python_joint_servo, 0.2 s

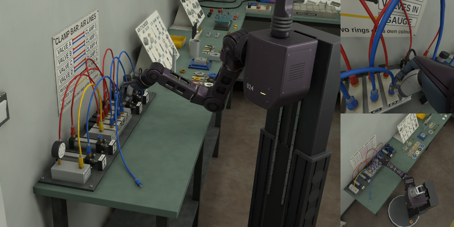R joints -11 24 49 109 12 -73 61, 328 -556 108, 50 1 -87, 3 -100 0, 0, tips 12 30 104, 14 46 106, 6 38 54, -9 36 48, -18 35 43. Torso joints 771. Base. Camera 1131 990 924, -50 -74 -45, -84 55 3
arm.servo_j([-0.184, 0.411, 0.856, 1.906, 0.216, -1.278, 1.064])
arm.gripper.move(0.000)
arm.move_thumb(0.012, 0.030, 0.104)
arm.move_index(0.014, 0.046, 0.106)
arm.move_middle(0.006, 0.038, 0.054)
arm.move_ring(-0.009, 0.036, 0.048)
arm.move_little(-0.018, 0.035, 0.043)
torso.move(0.771)
base.move(0.000, 0.000, 0.000)

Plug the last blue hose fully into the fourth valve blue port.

arm.servo_j([-0.186, 0.412, 0.859, 1.910, 0.218, -1.280, 1.064])
arm.move_thumb(0.013, 0.030, 0.104)
arm.move_index(0.014, 0.047, 0.105)
arm.move_middle(0.005, 0.037, 0.057)
arm.move_ring(-0.009, 0.034, 0.051)
arm.move_little(-0.018, 0.034, 0.046)
